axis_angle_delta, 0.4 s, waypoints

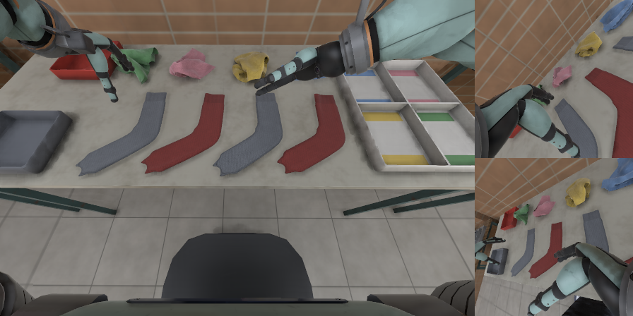R 435 -48 258, -33 91 -24, 69 5 -72, 81, tips 13 -10 103, 18 89 104, 3 90 105. L 501 252 213, 0 0 -100, -100 0 0, 81, tips 13 10 103, 18 -89 104, 3 -90 105. Base. Head 0 49. Camera 194 0 445, 46 0 -89, 0 -100 0

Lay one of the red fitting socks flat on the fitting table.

right position: 9.1 -1.8 8.7; rotation: 0.65 0.66 -0.37 74.3; thumb: 0.0 0.0 0.0; index: 0.0 0.0 0.0; middle: 0.0 0.0 0.0
left position: 0.0 0.0 0.0
base: -0.1 0.1 0.0
head: -0.4 0.1
